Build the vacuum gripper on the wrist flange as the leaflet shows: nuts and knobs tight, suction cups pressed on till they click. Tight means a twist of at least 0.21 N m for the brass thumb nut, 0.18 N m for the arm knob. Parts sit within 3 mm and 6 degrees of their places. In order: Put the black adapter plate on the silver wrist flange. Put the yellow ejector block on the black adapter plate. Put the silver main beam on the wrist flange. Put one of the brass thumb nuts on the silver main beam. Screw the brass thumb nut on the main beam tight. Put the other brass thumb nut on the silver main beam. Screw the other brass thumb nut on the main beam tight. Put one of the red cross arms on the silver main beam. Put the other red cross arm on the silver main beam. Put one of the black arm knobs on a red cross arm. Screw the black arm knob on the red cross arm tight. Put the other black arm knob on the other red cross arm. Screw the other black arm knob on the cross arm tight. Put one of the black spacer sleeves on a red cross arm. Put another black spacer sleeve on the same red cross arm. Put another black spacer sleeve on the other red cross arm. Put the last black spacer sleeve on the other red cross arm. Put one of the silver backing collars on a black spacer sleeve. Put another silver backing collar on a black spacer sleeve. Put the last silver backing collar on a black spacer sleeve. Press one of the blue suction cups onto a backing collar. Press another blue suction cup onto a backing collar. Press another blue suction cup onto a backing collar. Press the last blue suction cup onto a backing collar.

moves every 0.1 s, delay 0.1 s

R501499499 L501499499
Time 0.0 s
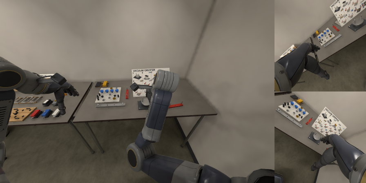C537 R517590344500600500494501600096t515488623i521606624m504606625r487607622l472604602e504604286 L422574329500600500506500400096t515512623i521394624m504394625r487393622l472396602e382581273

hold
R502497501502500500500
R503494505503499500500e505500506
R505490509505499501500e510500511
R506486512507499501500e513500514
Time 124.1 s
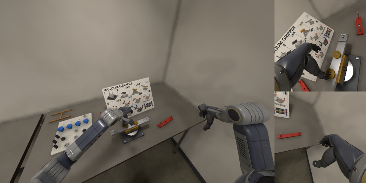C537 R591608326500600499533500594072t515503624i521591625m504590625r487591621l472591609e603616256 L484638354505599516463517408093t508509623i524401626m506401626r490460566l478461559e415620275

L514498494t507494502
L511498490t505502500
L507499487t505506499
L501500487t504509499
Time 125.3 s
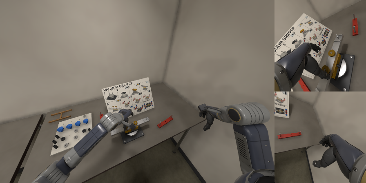C537 R591608326500600499533500594072t515503624i521591625m504590625r487591621l472591609e602616255 L484638348506598517464517408096t515513623i524401626m506401626r490460566l478461559e415623271

Lt500493502
Lt501492502
L497499501t501492502
L493499505t501491502
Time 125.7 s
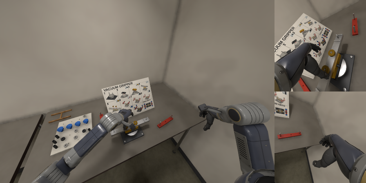C537 R591608326500600499533500594072t515503624i521591625m504590625r487591621l472591609e602616255 L484638348505598516464517408095t513511623i524401626m506401626r490460566l478461559e414623271

L492499510t501491502
L495500513t499489502
L501500514t500488503
L506499512t502487503
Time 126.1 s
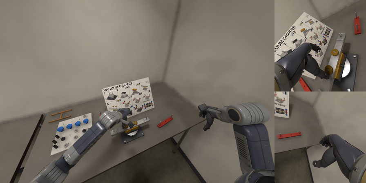C537 R591608326500600499533500594072t515503624i521591625m504590625r487591621l472591609e603616256 L482638351505599516464517408095t513511623i524401626m506401626r490460566l478461559e414622272

L511499507t505489502
L514499502
L514499497t505499501
L510499493t501507500
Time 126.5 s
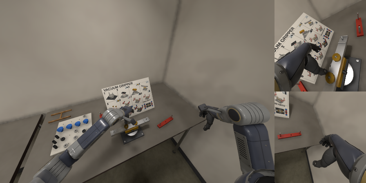C537 R591608326500600499533501594072t515503624i521591625m504590625r487591621l472591609e602616255 L486638354505599516463517409081t515497626i524401626m506401626r490460566l478461559e415620276

L507499490t499508499
L503499488t499507498e499502497
L498500485t500509498
L492500485t500513497
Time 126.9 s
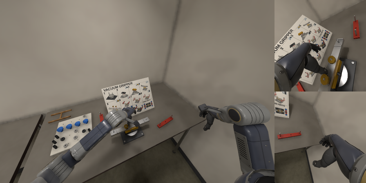C537 R591608326500600499533501594072t515503624i521591625m504590625r487591621l472591609e602616255 L490638351506598517464518409080t515496626i524401626m506401626r490460566l478461559e417621276

L488501489t497515497
L485500495t494513497
L485500500t492509497
L486500506t492503498
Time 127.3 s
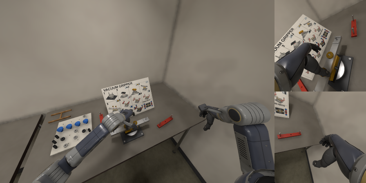C537 R591608326500600500533500594072t515503624i521591625m504590625r487591621l472591609e602616255 L486638347506598517464518408094t520510624i524401626m506401626r490460566l478461559e415623272

L490500510t495499499
L495500511t497496501
L501499511t499495501
L506499510t501493502
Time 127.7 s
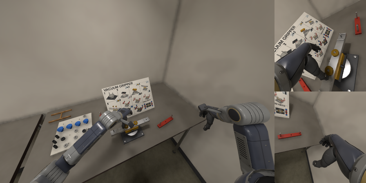C537 R591608326500600499533501594072t515503624i521591625m504590625r487591621l472591609e603616255 L482638351505599516464517408096t511514622i524401626m506401626r490460566l478461559e414622272

L509499506t504492502
L512500502t506493503
L513500498t509494503
L514500492t511496502
